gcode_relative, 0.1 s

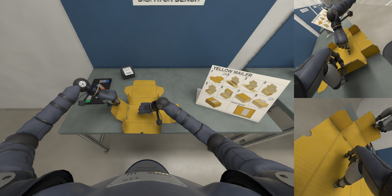R 478 17 14, 28 0 -96, 3 100 1, 58, tips 9 -4 124, 13 94 127, 6 45 63, -10 43 56, -22 42 51. L 483 206 114, 1 -14 -99, -6 99 -14, 0, tips 17 -32 106, 20 -49 108, 7 -45 63, -10 -43 55, -22 -42 51. Base. Head 0 52. Camera 120 0 646, 63 0 -78, 0 -100 0

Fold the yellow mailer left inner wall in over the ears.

T1 G91 G1 X0.0 Y0.0 Z0.0 A0.0 B0.0 C0.0 S43.1
T2 G91 G1 X0.0 Y0.0 Z0.0 A0.0 B0.0 C0.0 S6.7
T2 M100 (thumb) -0.5 2.9 0.2
T2 M100 (index) -1.0 -5.3 -0.2
T2 M100 (middle) 0.0 0.5 1.5
